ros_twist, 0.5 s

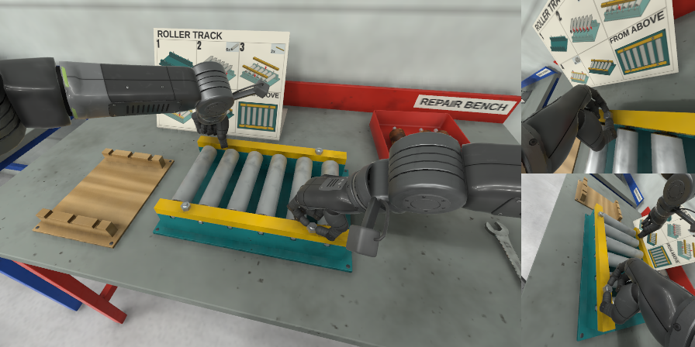R 416 -14 68, 0 0 -100, 47 88 0, 4, tips 17 33 106, 18 62 108, 6 44 67, -9 40 59, -21 40 53. L 637 233 68, 0 0 -100, -85 -52 0, 4, tips 18 -33 106, 18 -61 108, 6 -43 65, -10 -40 58, -21 -40 53. Base. Camera 162 18 459, 69 16 -71, 20 -98 -3

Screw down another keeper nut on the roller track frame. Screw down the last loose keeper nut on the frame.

right_twist: {linear: {x: -0.003, y: -0.001, z: -0.001}, angular: {x: 0.00, y: 0.00, z: -1.16}}
right_gripper: {position: 0.000}
right_thumb: {thumb_x: 0.000, thumb_y: 0.000, thumb_z: 0.000}
right_index: {index_x: 0.000, index_y: 0.000, index_z: 0.000}
right_middle: {middle_x: 0.000, middle_y: 0.000, middle_z: -0.005}
right_ring: {ring_x: -0.002, ring_y: 0.003, ring_z: -0.003}
right_little: {little_x: 0.000, little_y: 0.001, little_z: -0.002}
left_twist: {linear: {x: 0.004, y: 0.001, z: 0.001}, angular: {x: -0.01, y: 0.00, z: -1.17}}
left_gripper: {position: 0.000}
left_thumb: {thumb_x: 0.000, thumb_y: 0.000, thumb_z: 0.000}
left_index: {index_x: 0.000, index_y: 0.000, index_z: 0.000}
left_middle: {middle_x: 0.000, middle_y: -0.002, middle_z: -0.004}
left_ring: {ring_x: 0.000, ring_y: -0.002, ring_z: -0.002}
left_little: {little_x: -0.001, little_y: -0.002, little_z: -0.001}
cmd_vel: {linear: {x: 0.000, y: 0.000}, angular: {z: 0.000}}
